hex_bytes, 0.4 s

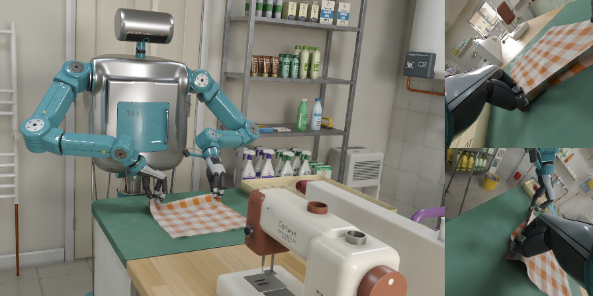R -191 529 1520, 7 100 3, 89 -7 45, 0, tips 14 40 125, 20 47 124, 4 51 126. L 15 524 1607, 8 98 -16, -44 18 88, 0, tips 16 -36 125, 21 -49 125, 4 -49 126. Base. Camera 1417, 2 21 98, 100 -7 0

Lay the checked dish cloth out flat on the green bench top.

7D17F98088408047FFFFF8008008008008008008008008008117DE7FD57780C808FFF800800800800800800800800800800800800
